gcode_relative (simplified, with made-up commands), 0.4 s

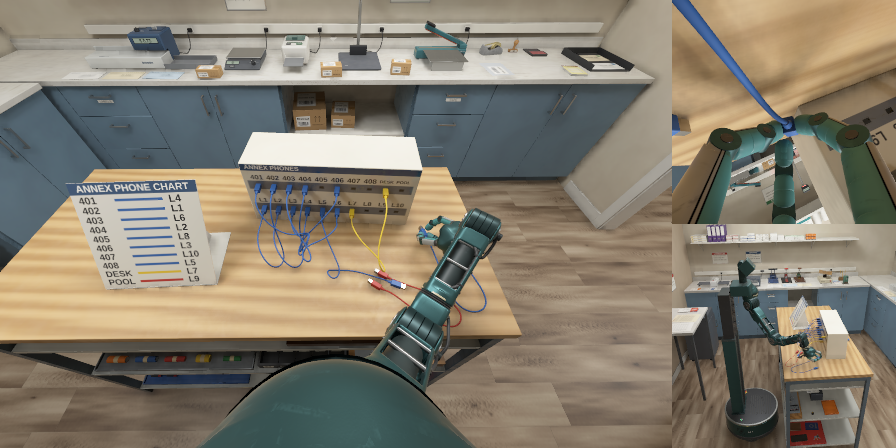R 592 -276 48, 70 30 -65, 34 66 67, 12, tips 0 -8 152, 17 10 153, -14 8 152. Base. Head 0 50. Camera 107 0 669, 64 0 -77, 0 -100 0

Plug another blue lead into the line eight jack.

G91 G1 X-0.8 Y2.8 Z8.2 A12.0 B1.8 C-1.7 S0.0
